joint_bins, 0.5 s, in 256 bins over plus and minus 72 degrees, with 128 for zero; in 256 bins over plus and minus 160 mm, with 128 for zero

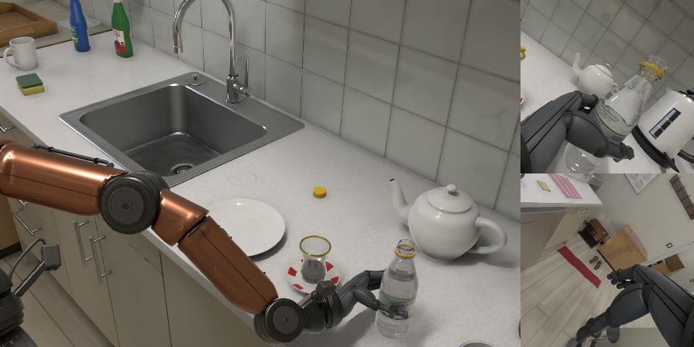R joints -36 47 -6 73 -44 45 53, 589 81 243, 0 0 -100, 100 0 0, 81, tips 13 -10 103, 18 89 104, 3 89 105, -11 90 102. L joints 37 77 11 42 34 -60 40, 631 649 78, 84 54 -5, 54 -84 0, 68, tips 13 1 105, 18 -79 105, 3 -81 105, -10 -81 102. Torso joints 180. Camera 993 2 772, -63 56 -54, 67 74 0

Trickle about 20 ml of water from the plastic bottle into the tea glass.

128 128 128 128 128 128 128 255 128 128 128 128 128 128 128 128 128 128 128 128 128 129 128 126 128 129 127 156 128 115 128 128 136 128 128 133 128 128 135 128 128
